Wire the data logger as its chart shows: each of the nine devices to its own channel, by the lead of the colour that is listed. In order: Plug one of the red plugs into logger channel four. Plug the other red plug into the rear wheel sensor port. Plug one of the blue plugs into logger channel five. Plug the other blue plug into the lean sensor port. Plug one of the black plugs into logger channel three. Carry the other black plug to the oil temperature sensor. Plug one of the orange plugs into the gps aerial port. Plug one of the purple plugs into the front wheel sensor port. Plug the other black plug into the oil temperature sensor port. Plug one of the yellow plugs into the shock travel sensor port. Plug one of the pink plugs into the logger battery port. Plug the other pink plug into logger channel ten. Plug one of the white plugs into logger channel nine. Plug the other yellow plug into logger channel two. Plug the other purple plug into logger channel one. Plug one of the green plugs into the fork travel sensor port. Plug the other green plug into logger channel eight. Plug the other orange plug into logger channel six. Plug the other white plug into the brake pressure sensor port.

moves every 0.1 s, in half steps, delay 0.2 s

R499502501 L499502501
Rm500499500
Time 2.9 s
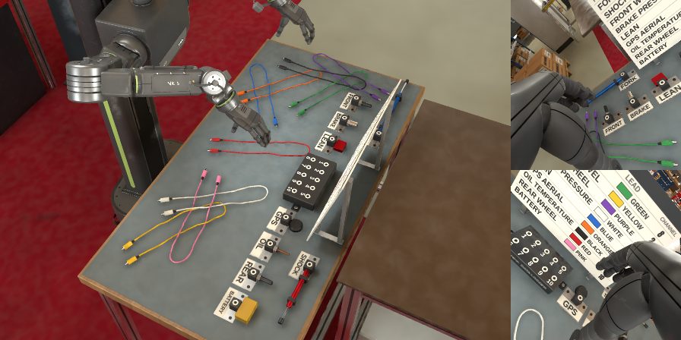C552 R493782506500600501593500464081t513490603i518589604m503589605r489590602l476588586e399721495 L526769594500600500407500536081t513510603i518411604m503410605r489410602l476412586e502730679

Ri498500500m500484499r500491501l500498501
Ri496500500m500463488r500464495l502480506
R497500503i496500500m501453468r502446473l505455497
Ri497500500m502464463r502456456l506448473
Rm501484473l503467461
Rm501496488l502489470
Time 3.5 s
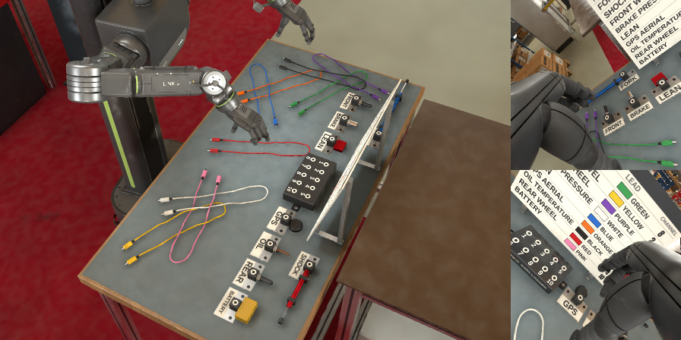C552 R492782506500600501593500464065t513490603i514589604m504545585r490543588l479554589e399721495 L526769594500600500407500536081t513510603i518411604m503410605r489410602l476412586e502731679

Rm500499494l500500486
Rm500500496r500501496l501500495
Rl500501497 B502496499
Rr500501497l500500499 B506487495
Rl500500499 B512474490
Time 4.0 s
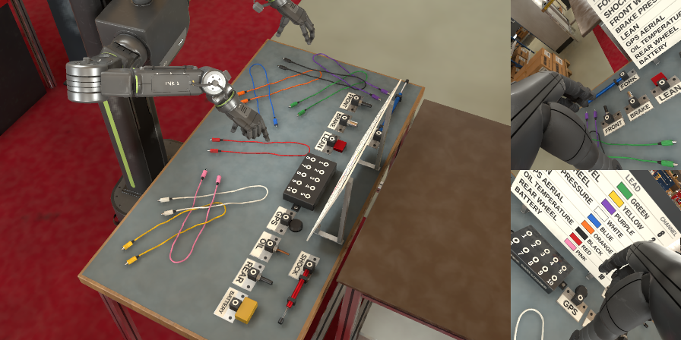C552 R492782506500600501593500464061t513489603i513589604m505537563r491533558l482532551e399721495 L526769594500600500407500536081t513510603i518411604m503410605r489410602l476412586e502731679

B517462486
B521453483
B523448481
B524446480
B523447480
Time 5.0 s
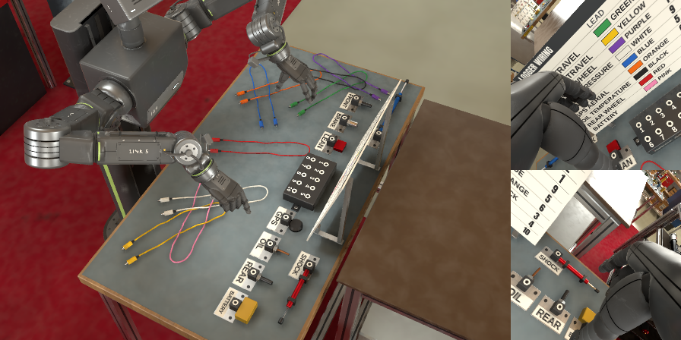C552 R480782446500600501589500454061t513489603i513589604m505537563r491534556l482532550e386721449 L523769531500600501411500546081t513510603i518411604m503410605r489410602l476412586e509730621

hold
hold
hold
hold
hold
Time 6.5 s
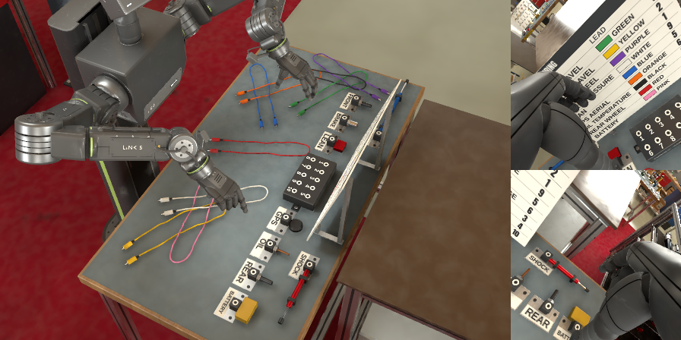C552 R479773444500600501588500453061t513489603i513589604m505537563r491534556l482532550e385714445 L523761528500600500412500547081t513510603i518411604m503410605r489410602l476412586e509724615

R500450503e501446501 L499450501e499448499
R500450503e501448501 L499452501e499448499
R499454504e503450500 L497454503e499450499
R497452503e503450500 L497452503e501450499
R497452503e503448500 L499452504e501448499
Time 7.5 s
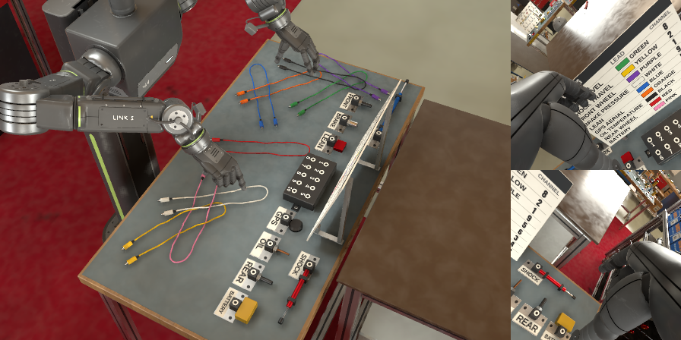C552 R479752444500600501588500453061t513489603i513589604m505537563r491534556l482532550e385692445 L523740528500600500412500547081t513510603i518411604m503410605r489410602l476412586e509702615

hold
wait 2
Li499500500m500507500r500502500
Li497500500m500525495r500521501l501508504
Li496500500m501545478r501546487l503534504
Li496500500m502544461r502550465l506552486
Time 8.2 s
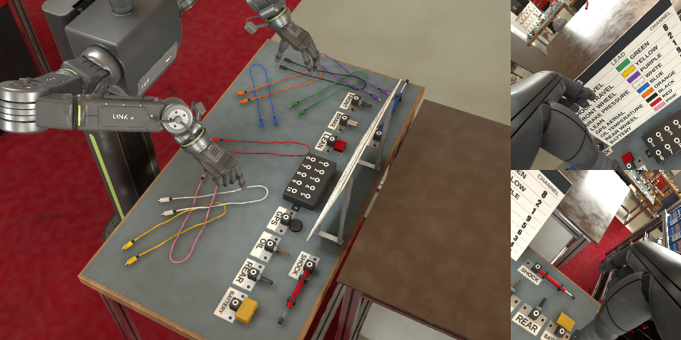C552 R479752444500600501588500453061t513489603i513589604m505537563r491534556l482532550e385691445 L523739528500600500412500547081t513510603i517411604m503420605r489415603l477414587e509701615

Lm501526464r502534455l505544465
Ll503522463
hold
Lm500501498r500500496l500500493
L497504503t500497501i500502501r500499498l500499496
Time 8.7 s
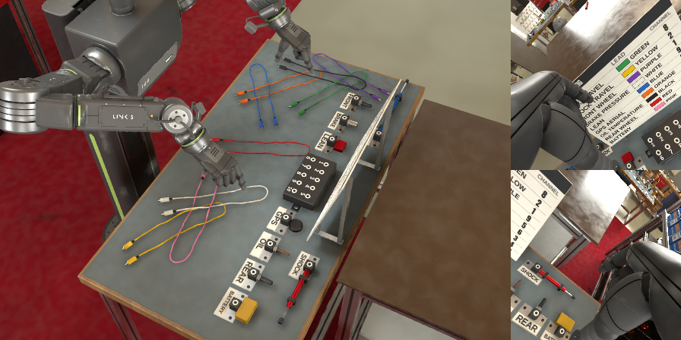C552 R479752444500600501588500453061t513489603i513589604m505537563r491534556l482532550e385691445 L523739528500600500412500547060t513511603i513412604m505463564r492467558l482468554e509701615

L497512503t500494502i500506502m500500499
L496524501t500484503i500516503m500500497r500500497l501500497e497494500
L493542504500502500500t500497500i500503500m500500499r500500499l500500499e496490501
L489558506499504501500t500497500i500501500e496490504
L484576507496506501500t500486501i500512501m500500499r500500499l500499499e496494507
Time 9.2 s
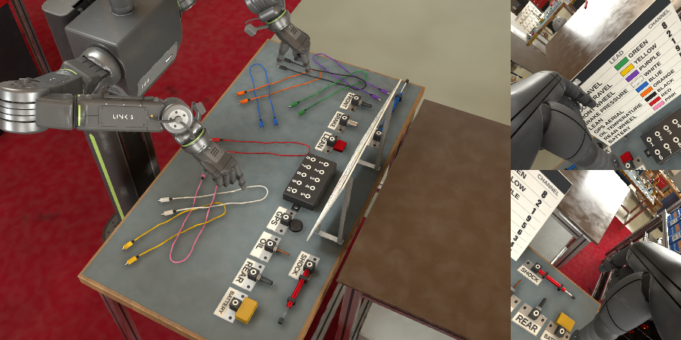C552 R479752444500600501588500453061t513489603i513589604m505537563r491534556l482532550e385691445 L523742528500600500412500547045t513501606i513423607m505463561r492466555l482468550e509701615

L480590511494510503500t500498499i500502499m500500501r500500501l501500500e501508510
L473600516493514504500t500500499i500499499
L469604520492520506500t500505498i500496498l500500501
L465608524489524508500t500499499i500501499
L463608528487528510500t500496500e511566545
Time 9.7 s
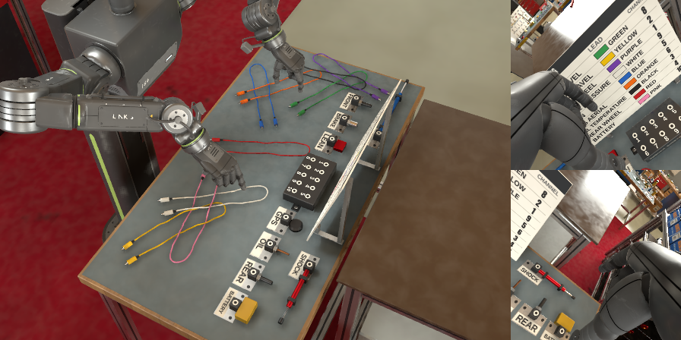C552 R479752444500600501588500453061t513489603i513589604m505537563r491534556l482532550e385691445 L518762530498600496416500554042t513498605i513424606m505464562r492466555l482467550e510704618

L458608531486532511500t500495500i500504500
L453606532484536513500t500495500i500505500
L452602531484538516500t500496500i500505500
L455596531486538517500t500494500i500505500e491560548
L453588532486538517500t500496500i500505500
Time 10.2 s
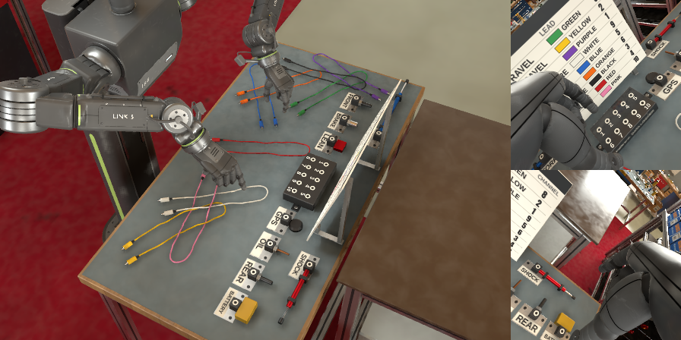C552 R479752444500600501588500453061t513489603i513589604m505537563r491534556l482532550e385691445 L509785536487598488432500573032t513492604i513431605m505464562r492466556l482467550e512720629

L453580535487538518500t500494500i500505500
L455576537487538518500t500491500i500505500e483546542
Re501498501 L458572540490538518500t500496500i500505500e484544535
L456570538491538520500t500497500i500505500e489538523
L452568537491538520500t500497499e496524507
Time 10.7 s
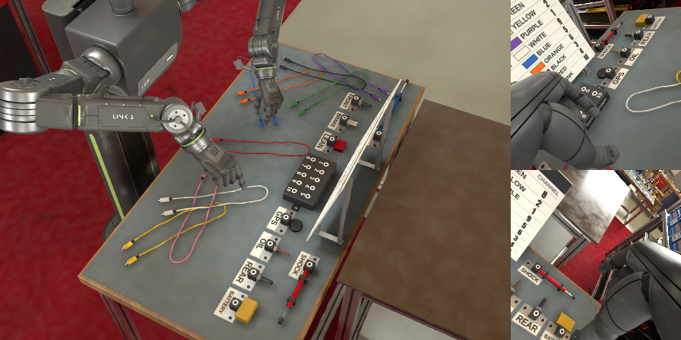C552 R479752444500600501588500453061t513489603i513589604m505537563r491534556l482532550e385691445 L500801542472595485453500588020t513483604i513437605m505464562r492466556l482467550e510729636

Re503498500 L450570532493538518500t501484496i502515496m500500498r500500498l500500498e501526496
L449570528493538518500t500498500i500503500m500499500r499500500l501500500e500544497
L446570528496538518500t501488497i502513496m500500499r500500499l500500499
L441570531496538521500t499507502i498493502m500500501r500500501l500500501
L435572534497536520500i499494501
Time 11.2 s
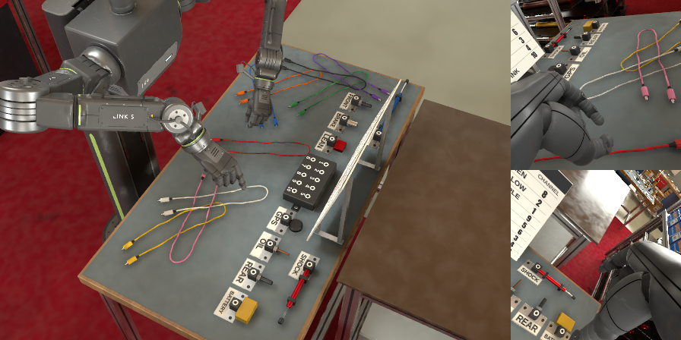C552 R479752444500600501588500453061t513489603i513589604m505537563r491534556l482532550e385691445 L488818550453588493483499599006t513474603i514448604m505463562r491466555l482467550e508740639

L433570532496532518500t499508502
L441562525499526513500
L450552518500518508500
L463538511500512506500
L473526507
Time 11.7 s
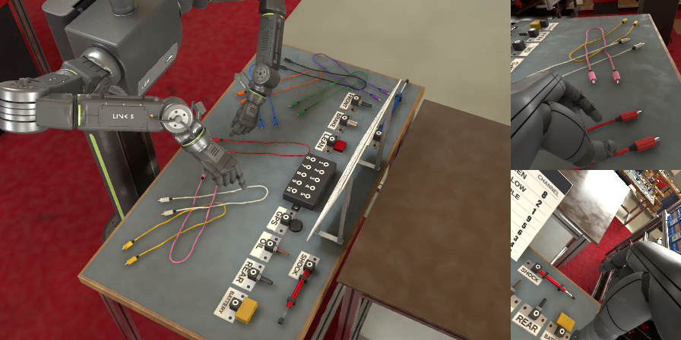C552 R479752444500600501588500453061t513489603i513589604m505537563r491534556l482532550e385691445 L474832556442582503506500600015t512480604i513442605m505464562r492466555l482467550e506754638

L484516504
hold
hold
hold
hold
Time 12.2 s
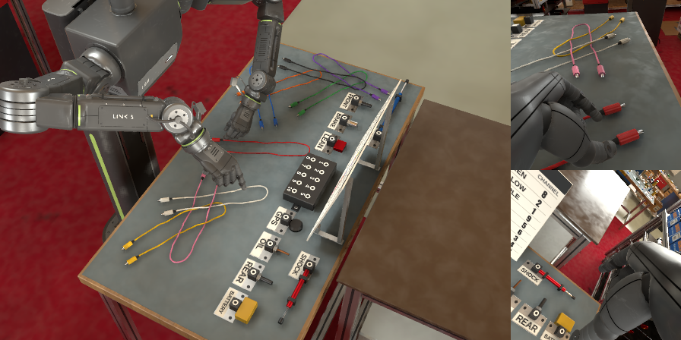C552 R479752444500600501588500453061t513489603i513589604m505537563r491534556l482532550e385691445 L471835557441581505508500600015t512480605i513442605m505464562r492466555l482467550e506757637

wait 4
L496506501t500498500
L492508503t500494499i500504499m500500499r500500499l501500499
L486514503t500499500i499500500m500500501r500500501l501500500
L482516504r500500501
L479522504m500500501
L476524504
L477524503r500500499
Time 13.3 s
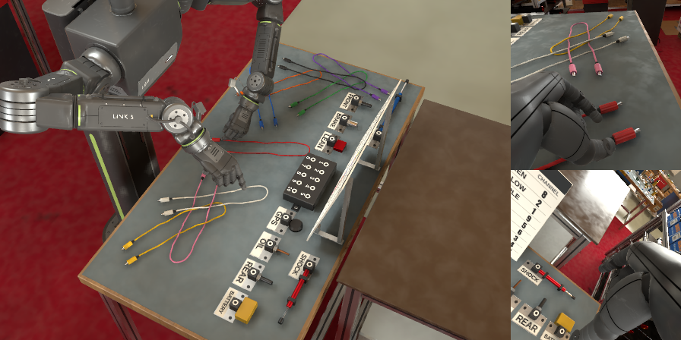C552 R479752444500600501588500453061t513489603i513589604m505537563r491534556l482532550e385691445 L469837557441581505508500600012t512478604i512443605m505464563r492466556l482467550e505758637

L479524501
L483520503
L487518504
L492514506
L494512503
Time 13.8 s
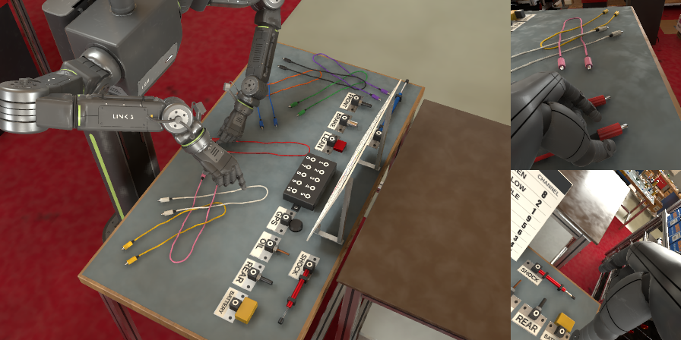C552 R479752444500600501588500453061t513489603i513589604m505537563r491534556l482532550e385691445 L464842558441581505508500600013t512479604i512442605m505464563r492466555l482467550e505762635

hold
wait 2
Lt499495500i500504500
hold
Li500504500
Lt499495500i500505500
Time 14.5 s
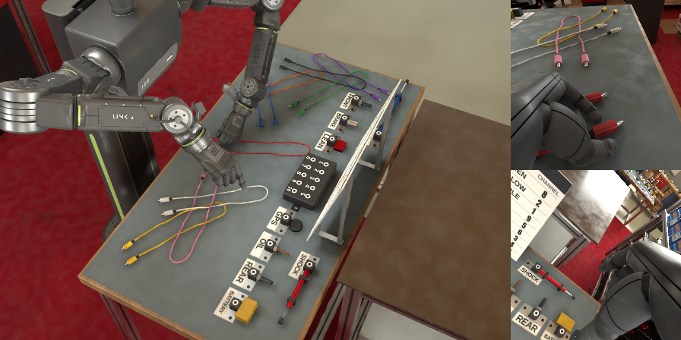C552 R479752444500600501588500453061t513489603i513589604m505537563r491534556l482532550e385691445 L464843558441581505508500600011t514477605i513443605m505464563r492466555l482467550e505762635

L499506504501500499500t499495500i500505500
Lt499495500i501506500
Lt499495500i501507500
Lt499495500i500508500
Lt499498499i500504499
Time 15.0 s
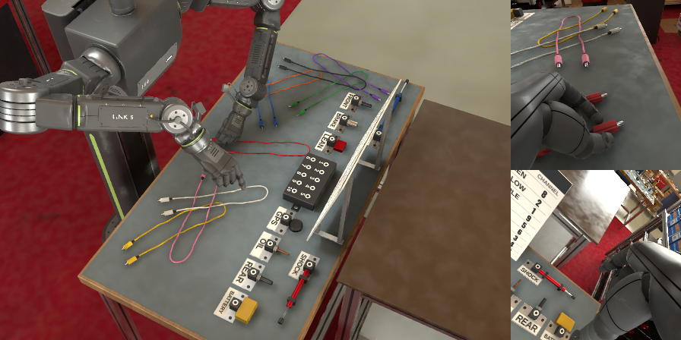C552 R479752444500600501588500453061t513489603i513589604m505537563r491534556l482532550e385691445 L464843558442581505508500600004t513471605i513446606m505464563r492466555l482467550e505762635

L497504503t501484494i503518493m500500498r500500499l500500499
L499498501t503471485i506530484m500500497r500500497l500500498
L500486500t505464478i507535477
L503472497t504468482i505532481m500500497l501500498e510472499
L508460492499500499500t504475488i505525487m500500497r500500498l501500498
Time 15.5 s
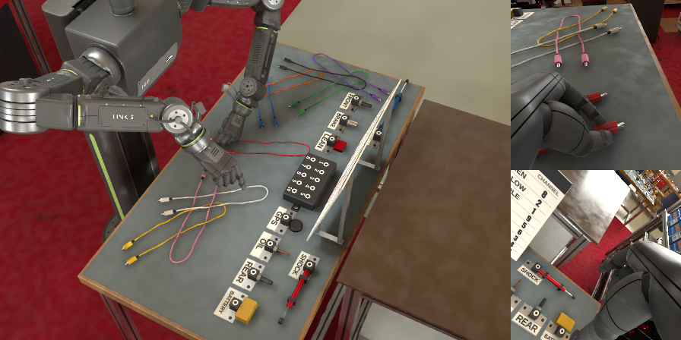C552 R479752444500600501588500453061t513489603i513589604m505537563r491534556l482532550e385691445 L464842558442581505508500600000t513469604i514450606m505464561r492466554l482467549e505762635

L516452484t503483493i503518493r500500498
L525446477499504493500m500500497r500500498l500500498
L537442466499508482500t503480492i503520492r500500498l500500498
L542444460497512472500t503481492i501521491m500500497r500500498
L545452458496514465500r500500498l500500498e526446469
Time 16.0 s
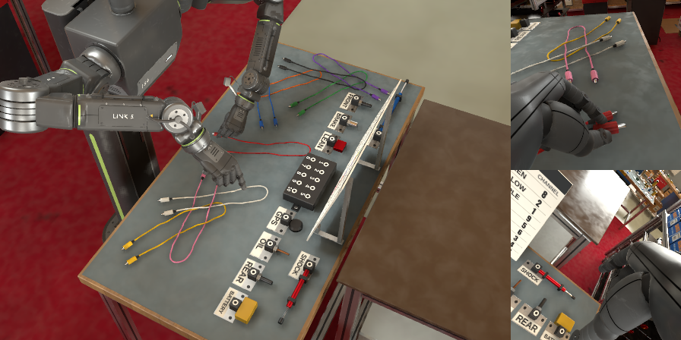C552 R479752444500600501588500453061t513489603i513589604m505537563r491534556l482532550e385691445 L468831554446584505510500599000t512468604i516450606m505463556r492467550l482467546e508753634

L547460459493516462500t504482493i504518492m500500498r500499498l500499498
L545466458492516460500m500499498
L545472458492516460500
L542478460490516459500
L541482462490516459500t507483493i495517492r499499499l500499500
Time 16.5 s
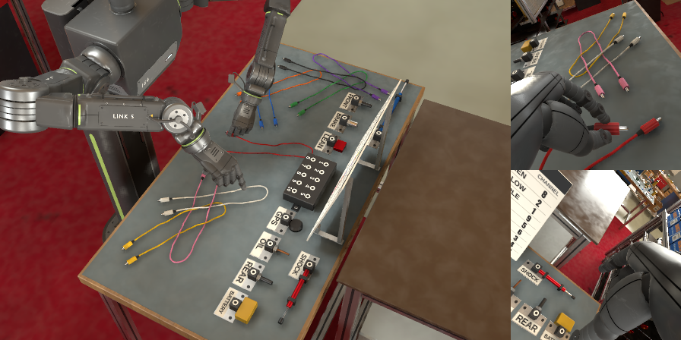C552 R479752444500600501588500453061t513489603i513589604m505537563r491534556l482532550e385690445 L479822545471596506522500598000t511467604i522453605m505463553r492466548l482466543e513743626

L540486463489516460500t505485494i494514494e510484476
L538488465487516459500
L538490468486516460500i502517492r500499499
L531492475487512467500t504485493i501515492
L518496484t503504502i498496502m500501510r500502508l501502507
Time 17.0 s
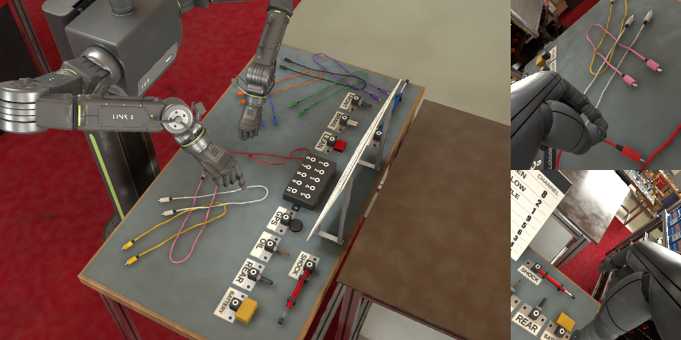C552 R479752444500600501588500453061t513489603i513589604m505537563r491534556l482532550e385691445 L489819536502600499534500594000t510462602i516457604m505462553r491465547l482465543e515741622

L506500494497504492500t503501502i498498502r500502509
hold
Lt502499501i500504500l500500502
Lt503487495i503514494m500500499r500500499l500500499
Lt505473486i506527485m500500497r500500497l500500498
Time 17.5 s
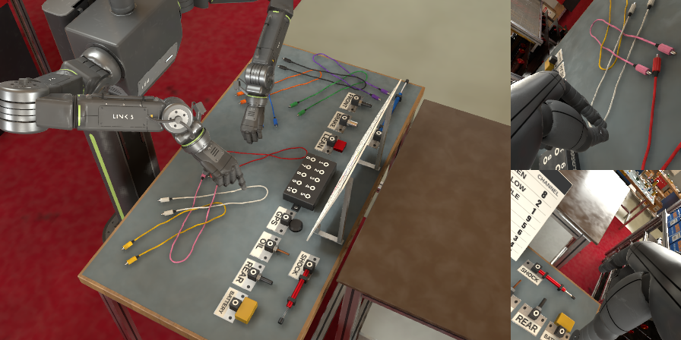C552 R479752444500600501588500453061t513489603i513589604m505537563r491534556l482532550e385691445 L492818534510599496537500593000t511464604i514454606m505464562r491466555l483467550e515742621

Lt507464477i507535475
L497502503i505532477m500500497r500500498l501500498
Lt509476484i505520485m500500497r500500498l501500498
Lt509480487i503512491m500500498r500500498
Lm500500498r500500498l500500498
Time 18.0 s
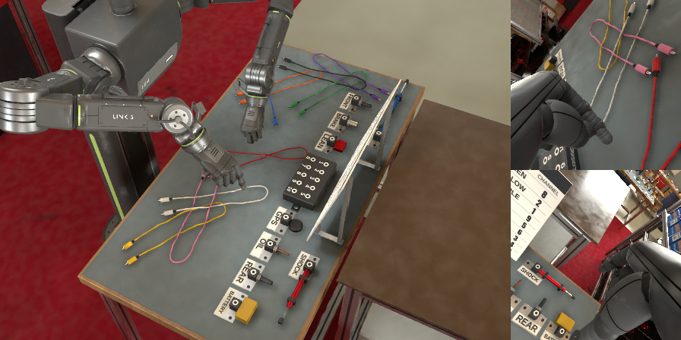C552 R479752444500600501588500453061t513489603i513589604m505537563r491534556l482532550e385691445 L492818534510599496537500593000t508451598i518476596m505462559r491466552l483467547e515742621

Li503511490m500500498r500500498l500500498
Lt505499501i498493506m500500498r500500498
Lt506483489i501506495m500501499r500499498l500499499
L497502503t506483489i502507494
L494504506t503494496i500499499m500501500r500500501l500500501
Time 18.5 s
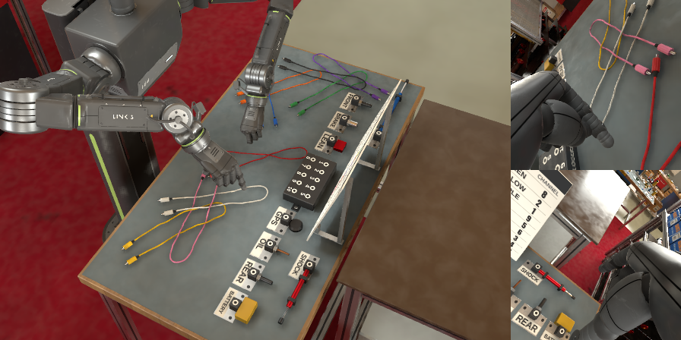C552 R479752444500600501588500453061t513489603i513589604m505537563r491534556l482532550e385691445 L492818534510599496537500593000t509449598i517476597m505458558r492466549l482467545e515742621

L490506510t502518506i496474510m500504503r500500503l500501503
L483508514501498504500t499535508i495461512m500505505
L476510518503496508500t503536508i495458511m500504504r500500505l500500504
L473512521504494513500t504527505i497469505m500502501
L472516523507492518500t504515501r500501502
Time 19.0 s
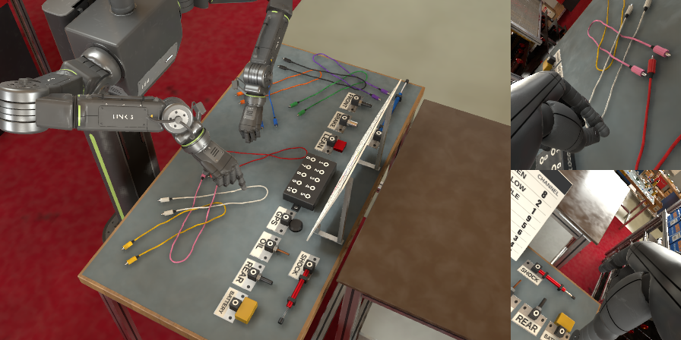C552 R479752444500600501588500453061t513489603i513589604m505537563r491534556l482532550e385691445 L490819536508600497536500593004t508472603i514449605m505462563r492466552l482467548e515743623

L472516520508490523500r500500501l500500501
L472516517508488525500
L475516514508488525500
L476518513507488527500t500501500e501494493
L479518513507488527500
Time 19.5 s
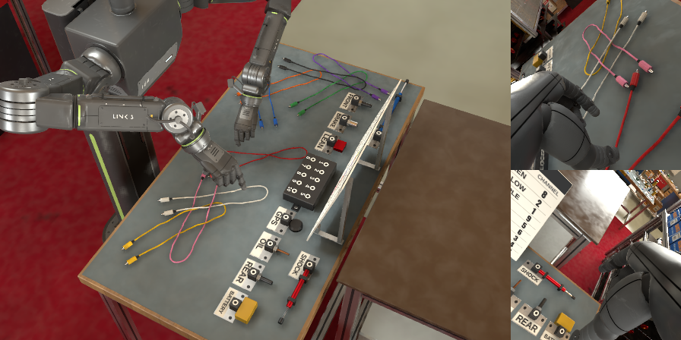C552 R479752444500600501588500453061t513489603i513589604m505537563r491534556l482532550e385691445 L483822540492600502529500596025t512486605i513434605m505463562r492466555l482467550e514744624

L482518513507488527500
L482516513506488525500e499508504
L483516511506488525500e493520513
L482518510504490527500
L482520510506490528500
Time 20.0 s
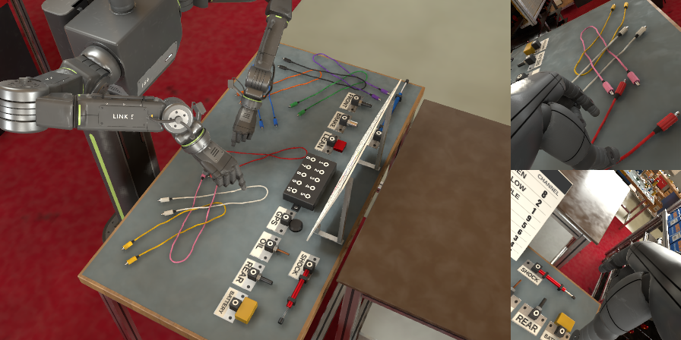C552 R479752444500600501588500453061t513489603i513589604m505537563r491534556l482532550e385691445 L479826543472596506520500598026t512487605i513434605m505463562r492466555l482467550e514746624

L482522510504488527500
L482522510504488527500t500497500i500502500
L480522508503488525500t500495500i500505500
L479524507503490525500t500495500
L479526507501492521500t500495500i500504500
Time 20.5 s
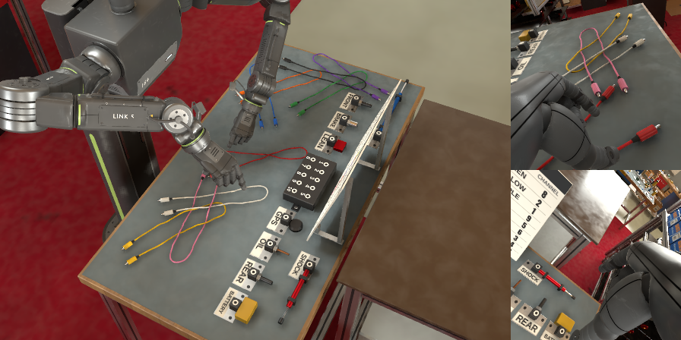C552 R479752444500600501588500453061t513489603i513589604m505537563r491534556l482532550e385690445 L474830545452588506512500599023t512485605i513436605m505463562r492466555l482467550e511753626

L479528507500492517500i499504500
L482526504t501491498i501508498m500500499
L486522503500496506500t500499500i500501500m501500500
Lt501492498i501507499
Lt501484495i502516496m500500498r500500498l500500498
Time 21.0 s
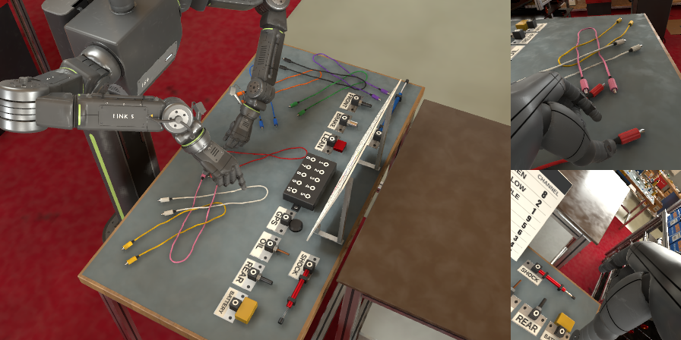C552 R479752444500600501588500453061t513489603i513589604m505537563r491534556l482532550e385690445 L470835545442581504507500600010t513476604i513444604m505463562r492466555l482467550e508760628

Lt500499500i500501500m499500500r500500501l501500500
Lt499508502i499493502r500500501l500500501
L499502501r500500501l500500501
Lm500500501
hold
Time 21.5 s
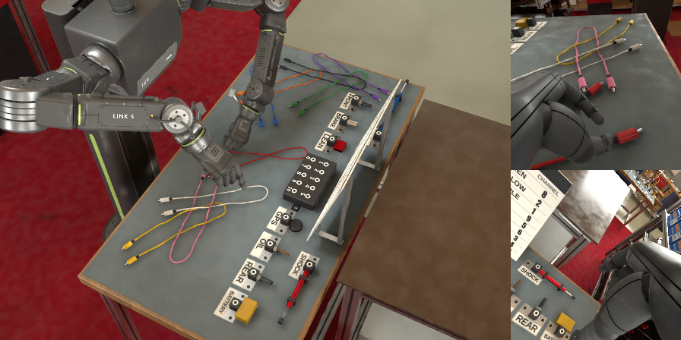C552 R479752444500600501588500453061t513489603i513589604m505537563r491534556l482532550e385690445 L470835545441581504506500600011t513477604i513443605m505463562r492466556l482467550e508760628

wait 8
L496504501
L492506500
L486510500
L482514501
L479518504
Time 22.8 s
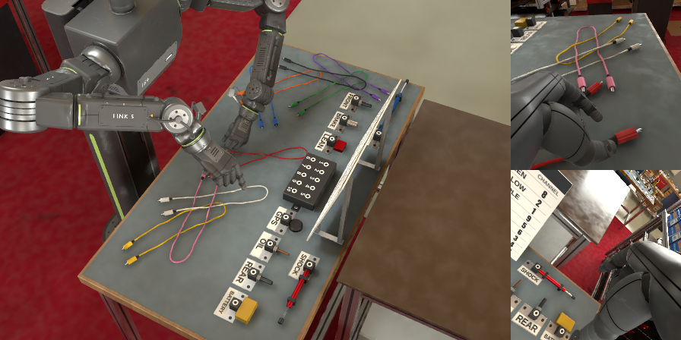C552 R479752444500600501588500453061t513489603i513589604m505537563r491534556l482532550e385690445 L469836545441581504506500600014t512479605i513442606m505463562r492466555l482467550e508760627

L479520504
L479520504
L480520503
L484518501
L490518501
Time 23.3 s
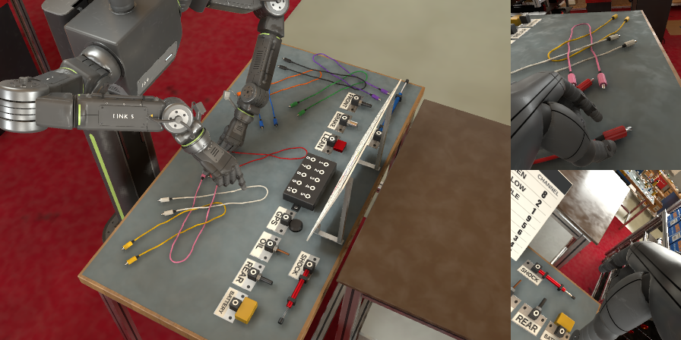C552 R479752444500600501588500453061t513489603i513589604m505537563r491534556l482532550e385690445 L465839546441581504506500600014t512479605i513442606m505463562r492466555l482467550e508763626

L493514501
L496510501
Le506496497
hold
L499502501
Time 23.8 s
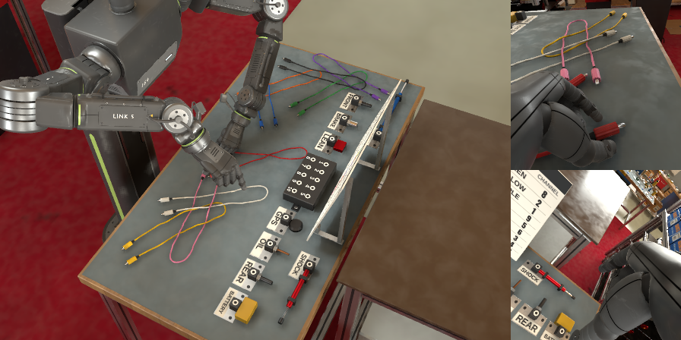C552 R479752444500600501588500453061t513489603i513589604m505537563r491534556l482532550e385690445 L463842546441581504506500600014t512479605i513442606m505463562r492466555l482467550e507765625

hold
hold
Lt500494500i500506500
hold
Lt500494500i500507500
Lt500495500i500507500
